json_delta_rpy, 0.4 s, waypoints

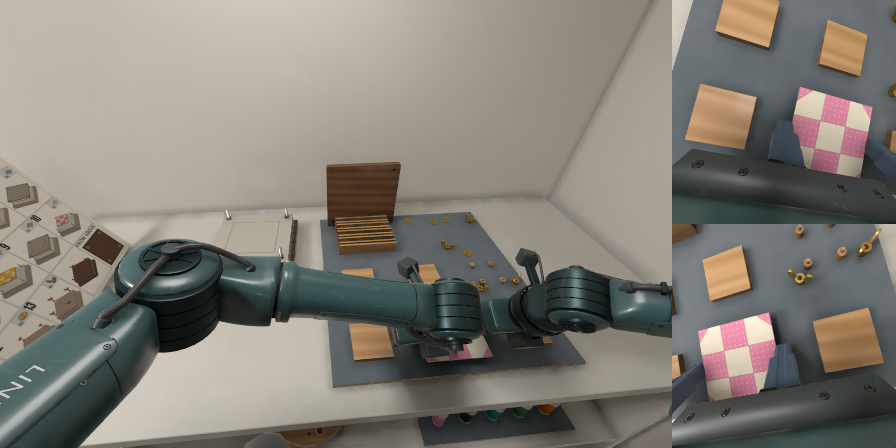R 367 -346 31, 43 0 -90, -13 -99 -6, 0. L 381 -215 29, 42 -10 -90, -10 -99 7, 0. Base. Head -12 38. Camera 114 -17 510, 77 -16 -61, -20 -98 0

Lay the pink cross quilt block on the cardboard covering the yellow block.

{"right": {"position": {"x": 3.3, "y": 11.5, "z": 12.8}, "rotation": {"roll": 1.2, "pitch": -0.2, "yaw": 0.8}}, "left": {"position": {"x": 1.1, "y": -2.1, "z": 13.3}, "rotation": {"roll": -1.1, "pitch": 0.2, "yaw": -0.6}}, "base": {"forward": 0.0, "left": 0.2, "turn_left": 0.0}, "head": {"pan": 0.1, "tilt": 0.0}}
